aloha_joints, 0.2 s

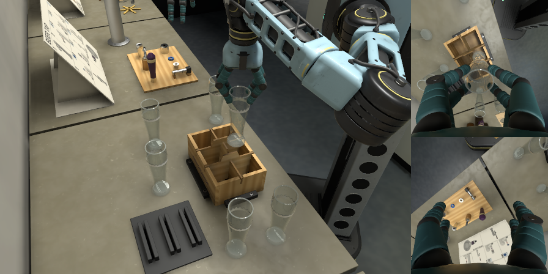R joints 103 11 -88 58 99 -101 -42, 558 -55 1083, 0 0 -100, 0 100 0, 112, tips 19 -66 131, 19 66 131, -19 66 131, -19 -66 131. L joints 83 90 -63 134 106 -105 54, 320 322 1051, -1 -1 -100, -99 -14 2, 28, tips 19 21 130, 19 -23 131, -19 -24 131, -19 23 131. Torso joints 688. Camera 265 959 1486, 16 -73 -67, -98 -21 0
[1.457, 1.577, -1.093, 2.331, 1.844, -1.831, 0.936, 0.25, 0.019, 0.021, 0.130, 0.019, -0.023, 0.131, -0.019, -0.024, 0.131, -0.019, 0.023, 0.131, 1.806, 0.186, -1.530, 1.009, 1.723, -1.765, -0.729, 1.00, 0.019, -0.066, 0.131, 0.019, 0.066, 0.131, -0.019, 0.066, 0.131, -0.019, -0.066, 0.131, 0.688]

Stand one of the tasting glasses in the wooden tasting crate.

[1.344, 1.632, -1.186, 2.386, 1.713, -1.670, 0.910, 0.12, 0.019, 0.012, 0.128, 0.019, -0.005, 0.125, -0.019, -0.006, 0.125, -0.018, 0.004, 0.125, 1.806, 0.188, -1.530, 1.012, 1.723, -1.765, -0.727, 1.00, 0.019, -0.066, 0.131, 0.019, 0.066, 0.131, -0.019, 0.066, 0.131, -0.019, -0.066, 0.131, 0.689]
